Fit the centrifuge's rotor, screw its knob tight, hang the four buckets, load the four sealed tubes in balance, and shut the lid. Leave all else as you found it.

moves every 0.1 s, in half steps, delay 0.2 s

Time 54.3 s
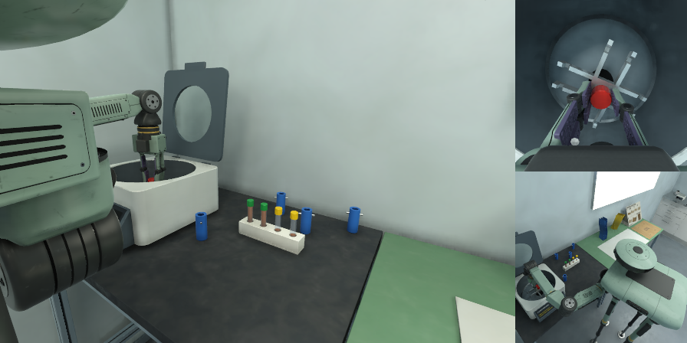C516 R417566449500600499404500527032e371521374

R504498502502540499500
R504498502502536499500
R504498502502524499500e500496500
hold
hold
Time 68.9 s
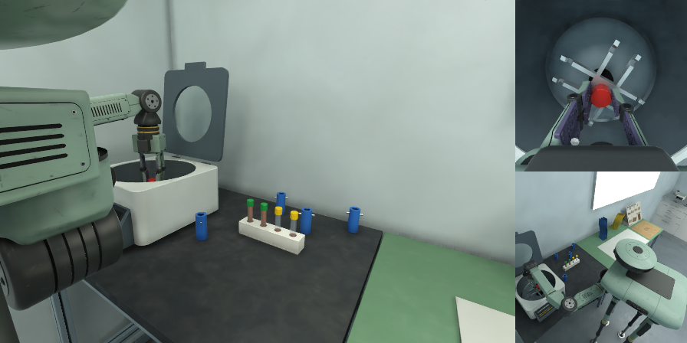C516 R417565450500600500401500517032e371521374

R503500500500538500500
R503500500500540500500
R503500500500540500500
R503500500500536500500e502494499
R503500500500524500500
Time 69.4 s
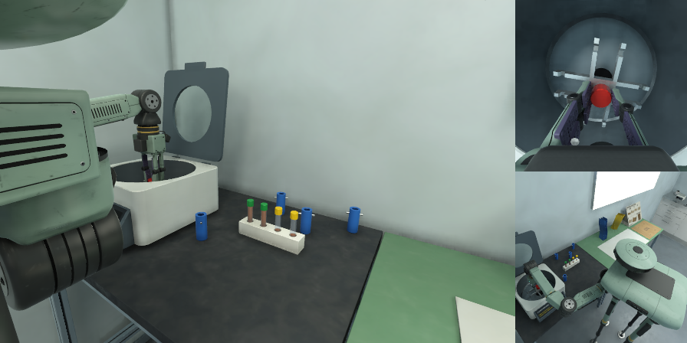C516 R417565450500600500411500546032e371523374

hold
hold
R503500500500514500500
R503500500500530500500
R503500500500538500500
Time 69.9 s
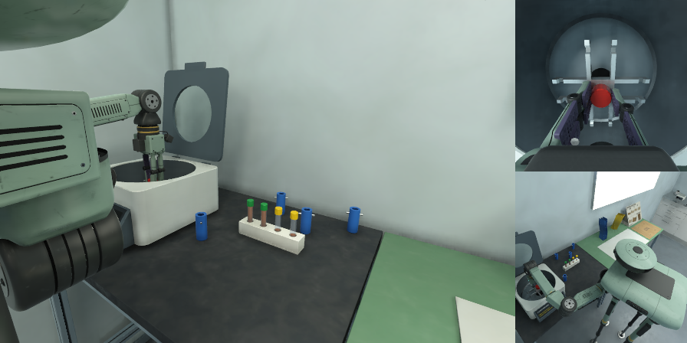C516 R417565450500600500421500561032e371522374

R503500500500540500500
R503500500500540500500
R503500500500540500500e500490497
R503500500500538500500e502476493
R504500502500538500500
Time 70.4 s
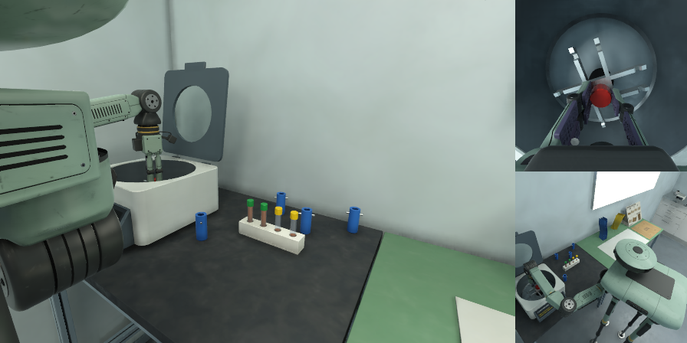C516 R417566450500600500447500585032e371523374

R503500500500538500500
R503498500502538499500
R503498500502538499500
R504498499500540500500
R503498500500540500500
